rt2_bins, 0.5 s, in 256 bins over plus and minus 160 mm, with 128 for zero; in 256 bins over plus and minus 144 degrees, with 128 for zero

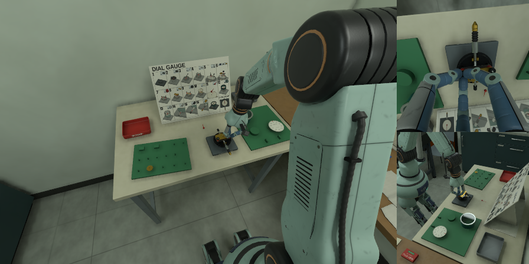R 445 -89 84, 3 8 -100, 58 81 8, 4, tips 0 -10 146, 9 4 145, -9 6 145. Base. Head -17 50. Camera 47 188 649, 62 -19 -76, -29 -96 0

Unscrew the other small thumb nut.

0 128 128 130 127 127 149 248 128 124 129 131 129 129 125 131 130 128 128 128 128 128
